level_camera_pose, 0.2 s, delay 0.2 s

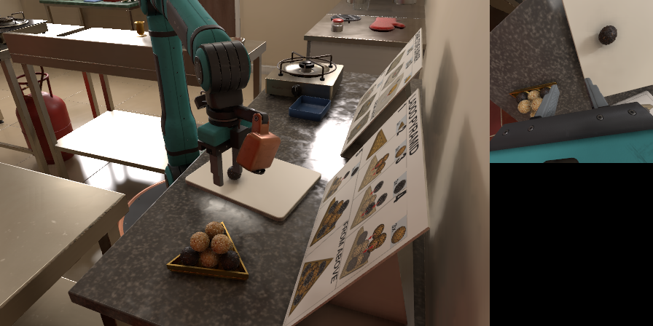R -42 425 643, 0 100 -1, 63 0 77, 50. Camera 528, -1 53 85, 100 2 0
R489606411500600499563500577050

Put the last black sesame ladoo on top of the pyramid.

R491610433500600500563500577050
